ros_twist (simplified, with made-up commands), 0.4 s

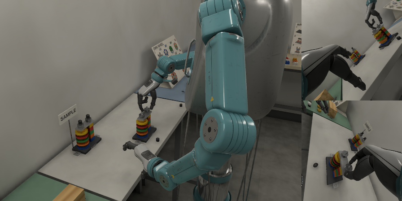R 347 -73 131, 0 0 -100, 75 66 0, 18, tips 13 23 124, 17 68 125, 7 45 69. L 274 250 82, 55 -33 -77, -66 40 -64, 96, tips 15 12 123, 21 -106 124, 4 -106 125. Base. Camera -36 970 710, 30 -85 -44, -94 -33 0

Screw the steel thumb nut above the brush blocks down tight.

right_twist: {linear: {x: 0.000, y: 0.000, z: 0.000}, angular: {x: 0.00, y: 0.00, z: 0.00}}
right_gripper: {position: 0.004}
right_thumb: {thumb_x: -0.027, thumb_y: 0.025, thumb_z: -0.001}
right_index: {index_x: 0.027, index_y: -0.025, index_z: -0.001}
right_middle: {middle_x: 0.000, middle_y: 0.000, middle_z: 0.000}
left_twist: {linear: {x: 0.000, y: 0.000, z: 0.000}, angular: {x: 0.00, y: 0.00, z: 0.00}}
left_gripper: {position: 0.096}
left_thumb: {thumb_x: 0.000, thumb_y: 0.000, thumb_z: 0.000}
left_index: {index_x: 0.000, index_y: 0.000, index_z: 0.000}
left_middle: {middle_x: 0.000, middle_y: 0.000, middle_z: 0.000}
cmd_vel: {linear: {x: 0.000, y: 0.000}, angular: {z: 0.000}}
